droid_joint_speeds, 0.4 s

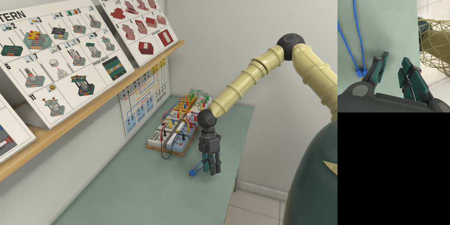R joints 116 28 53 119 -57 -56 -14, 544 -8 872, -29 14 -95, -94 12 31, 36. Torso joints 599. Base. Camera 14 616 1647, 69 -52 -51, -63 -77 -6

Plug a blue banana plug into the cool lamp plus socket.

[-0.06, -0.01, 0.07, -0.02, -0.47, -0.05, 0.06, 0.68, 0.006, 0.000, 0.000, 0.000]
